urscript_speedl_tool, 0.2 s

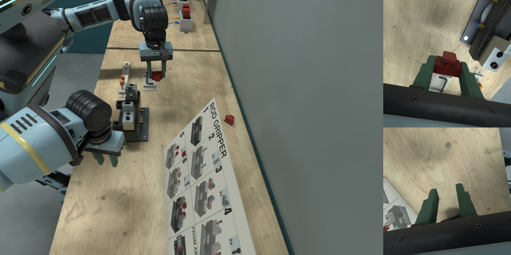R -193 569 345, -1 100 0, -99 -1 12, 30. L -88 520 708, 0 100 0, -97 0 -23, 39. Base. Camera 694, 7 75 65, 100 -9 0

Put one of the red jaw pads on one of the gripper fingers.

speedl(in_tool([0.000, 0.000, 0.000, 0.00, 0.00, 0.00]), a=5) # right
rq_move(185) # right
speedl(in_tool([0.162, 0.164, -0.049, 0.02, -0.02, 0.14]), a=5) # left
rq_move(187) # left
set_base([0.000, 0.000, 0.00])
